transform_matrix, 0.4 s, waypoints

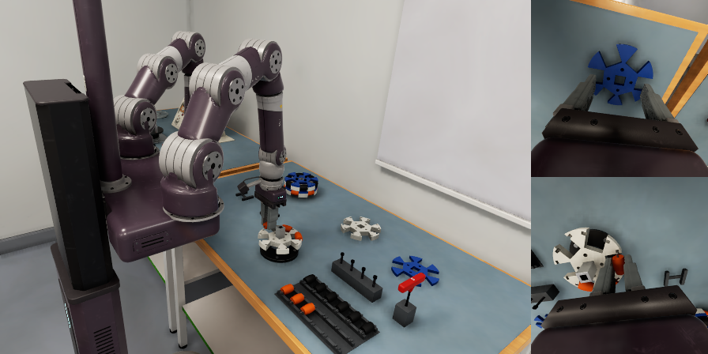R 361 -66 72, 0 -1 -100, 0 100 -1, 20. L 306 326 47, 0 0 -100, 1 100 0, 80. Base. Camera -246 -859 669, 54 73 -41, 81 -58 4
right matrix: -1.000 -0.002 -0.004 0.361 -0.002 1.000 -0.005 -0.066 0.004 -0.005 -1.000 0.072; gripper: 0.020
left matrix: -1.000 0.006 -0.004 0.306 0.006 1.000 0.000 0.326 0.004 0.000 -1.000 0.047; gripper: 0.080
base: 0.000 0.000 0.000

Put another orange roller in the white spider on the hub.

right matrix: -1.000 -0.001 -0.003 0.361 -0.001 1.000 -0.004 -0.065 0.003 -0.004 -1.000 0.064; gripper: 0.000
left matrix: -1.000 0.006 -0.004 0.306 0.006 1.000 0.002 0.326 0.004 0.002 -1.000 0.047
